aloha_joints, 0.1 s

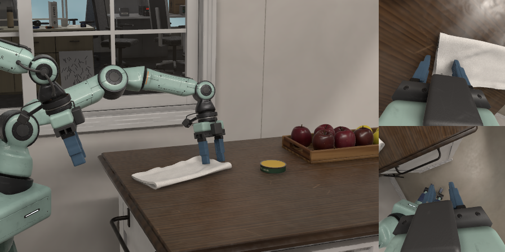R joints -43 6 -10 114 -21 51 6, 346 -25 182, 26 18 -95, 57 -82 0, 35. L joints 55 46 27 46 -15 71 -63, 434 575 20, 26 -19 -95, -39 -92 8, 56. Torso joints 340. Camera 1193 -1157 617, -43 87 -25, 90 44 1
[0.967, 0.799, 0.474, 0.806, -0.253, 1.245, -1.092, 0.60, -0.742, 0.111, -0.180, 1.982, -0.373, 0.882, 0.103, 0.37, 0.340]

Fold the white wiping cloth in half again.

[0.963, 0.805, 0.473, 0.794, -0.255, 1.251, -1.093, 0.17, -0.742, 0.111, -0.180, 1.982, -0.373, 0.882, 0.103, 0.37, 0.340]
